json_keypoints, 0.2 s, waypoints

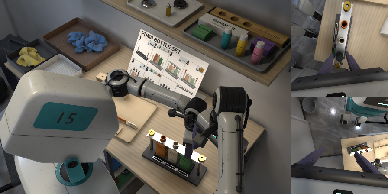R 395 -195 470, 0 0 -100, 0 100 0, 128. L 513 14 157, 0 0 -100, 75 66 0, 50. Base. Camera 16 -464 1226, 35 57 -74, 84 -54 -1
{"right": {"points": [395.4, -194.6, 589.6, 395.3, -268.5, 469.6, 395.6, -120.5, 469.7]}, "left": {"points": [513.8, 13.6, 276.6, 539.4, 36.7, 156.5, 487.1, -9.2, 156.7]}, "base": [0.0, 0.0, 0.000]}

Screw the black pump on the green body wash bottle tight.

{"right": {"points": [395.5, -194.6, 589.6, 395.4, -268.5, 469.5, 395.6, -120.5, 469.6]}, "left": {"points": [514.7, 13.2, 282.6, 538.8, 45.8, 162.5, 489.4, -19.2, 162.7]}}
